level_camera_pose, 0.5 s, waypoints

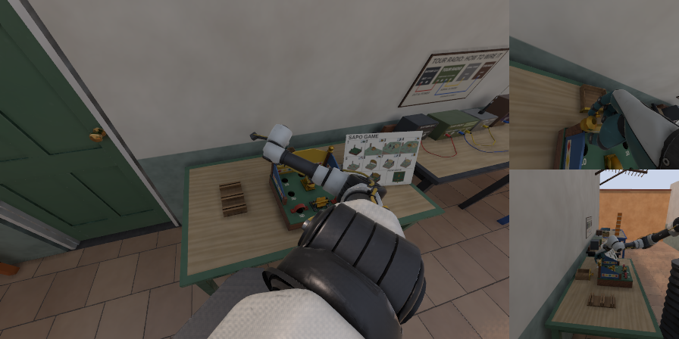R 99 557 620, 0 100 0, 20 0 98, 16, tips 6 25 125, 24 67 126, 6 45 69, -10 42 62, -22 41 56. Base. Head -46 46. Camera 772, 0 72 69, 100 0 0
R525639405500600500520500598016t500500500i500500500m500500500r500500500l500500500 B500500500 E500500

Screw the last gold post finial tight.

R525639405500600500520500598000t502519498i500481496
